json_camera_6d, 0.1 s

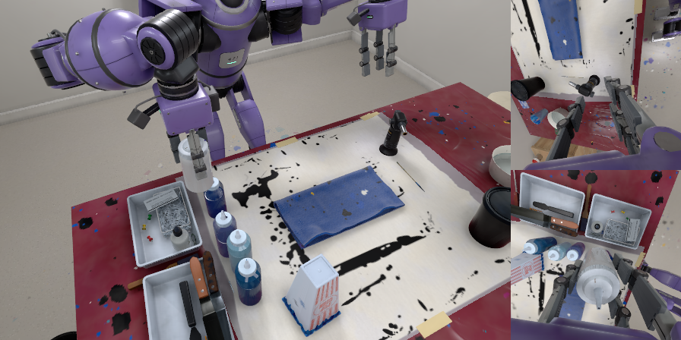R -121 -20 650, 3 69 72, -40 -66 64, 52. L 342 -281 872, 20 81 55, -49 -40 77, 44. Camera 708, -3 -69 -72
{"right": {"position": [-0.121, -0.020, 0.650], "rotation": [-0.918, 0.304, -0.256, -0.397, -0.657, 0.641], "gripper": 0.052}, "left": {"position": [0.342, -0.281, 0.872], "rotation": [-0.848, 0.423, -0.320, -0.492, -0.399, 0.774], "gripper": 0.044}}

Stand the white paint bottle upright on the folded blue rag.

{"right": {"position": [-0.071, -0.028, 0.654], "rotation": [-0.917, 0.309, -0.253, -0.398, -0.654, 0.644], "gripper": 0.049}, "left": {"position": [0.342, -0.282, 0.872], "rotation": [-0.848, 0.423, -0.321, -0.492, -0.398, 0.775], "gripper": 0.044}}
